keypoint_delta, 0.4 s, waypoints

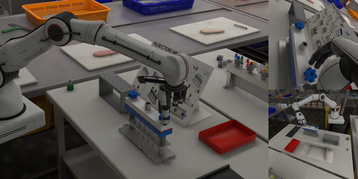R 145 763 1266, 1 100 0, 5 0 100, 57, tips 21 27 176, 34 106 178, 9 106 178, -14 57 94, -31 56 84. Base. Camera 1811, 2 46 89, 100 -4 0

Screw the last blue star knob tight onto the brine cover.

R502501501510501501481501500t500500500i500500500r500501499l500500499 B500500500
